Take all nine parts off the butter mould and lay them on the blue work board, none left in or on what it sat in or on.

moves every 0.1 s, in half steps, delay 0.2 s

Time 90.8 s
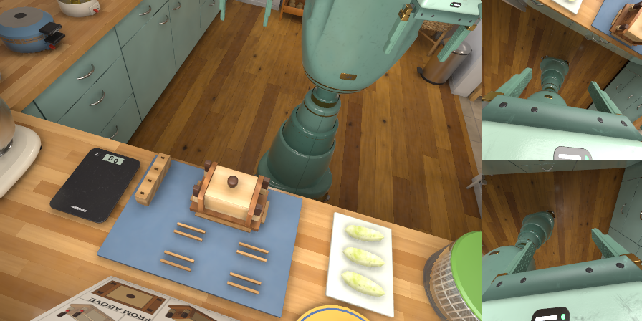C554 R514605446502600498401502510110e512529517 L603582386499600501400499509110e664553418

hold
B501499500
B503498499
R500500500 L500500500 B505496498
B508493497
B511490496
B514488495
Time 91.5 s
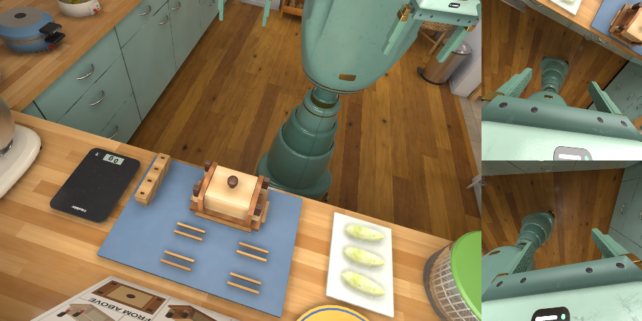C554 R513604445502600498401502511110e511529516 L602582385499600501400499510110e663553417

B516486494
B518484494
B521482493
B523480492
B525478491
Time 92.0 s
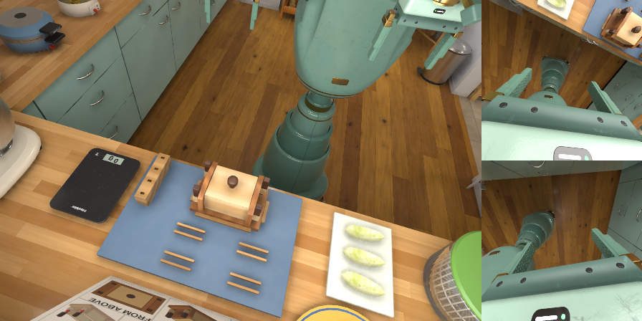C554 R504604440502600498401502513110e504529511 L591582377499600501401499512110e654553409

B527476491
B528475490
B528475490
B530474489
B531473489
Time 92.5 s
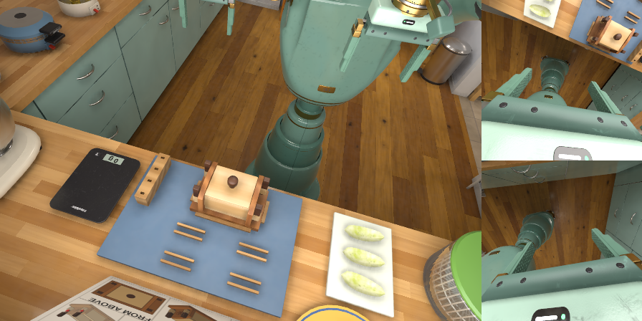C554 R488605431502600498401502516110e491529503 L573582366499600501401499515110e637553396

B532472489
B532472489
B532472489
B532472489
B532472489
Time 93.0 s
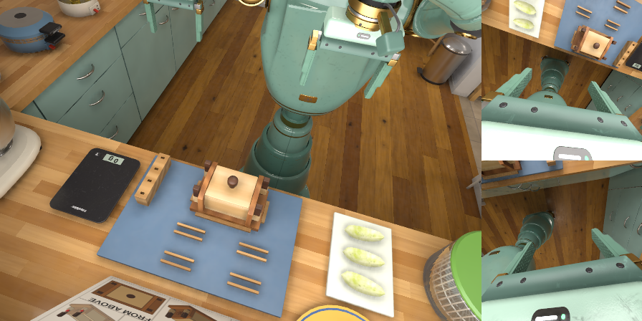C554 R468605422502600498402502520110e475529493 L551582353499600501402499519110e617553380

B530473489
B530473489
B529475490
B528476491
B526478491
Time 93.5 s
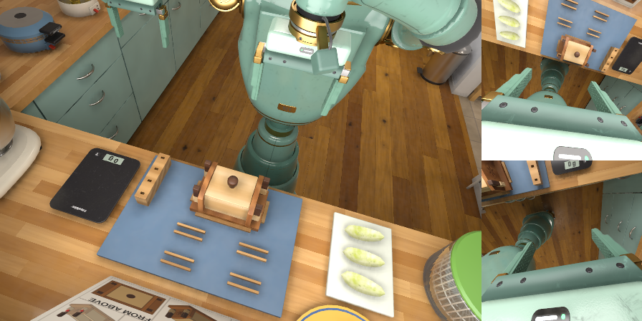C554 R449605413502600498403502524110e458529484 L529582341499600501403499523110e595553365

B524479491
B522480492
B519483493
B518485494
B515487495
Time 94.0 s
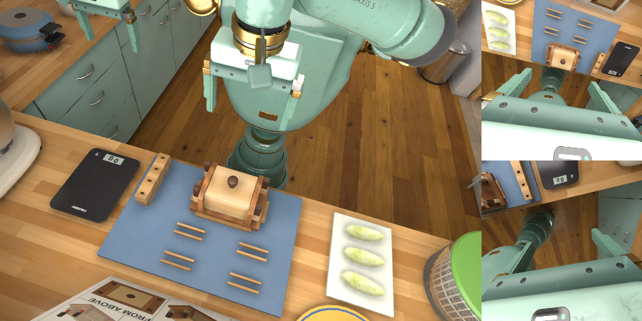C554 R433605407502600498404502527110e445529477 L511582332499600501404499526110e578553354

B513489496
B510491497
B507493497
B505496498
hold
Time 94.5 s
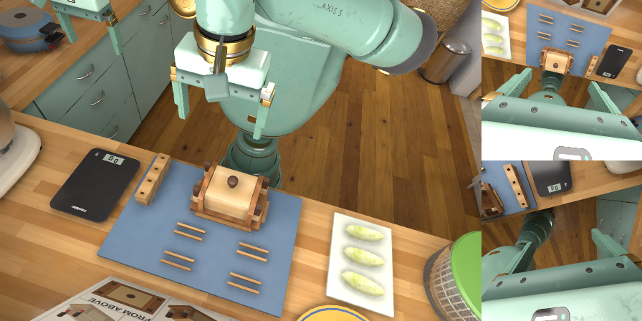C554 R425605403502600498404502529110e437529473 L501582327499600501404499528110e567553348

hold
hold
hold
hold
hold
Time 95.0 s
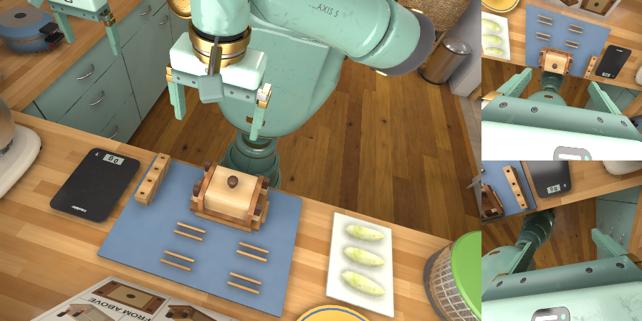C554 R424604403501600498404502529110e436529473 L500582327499600501404499528110e566553347

hold
hold
hold
hold
L506506500502496502460
L514514501506490504460
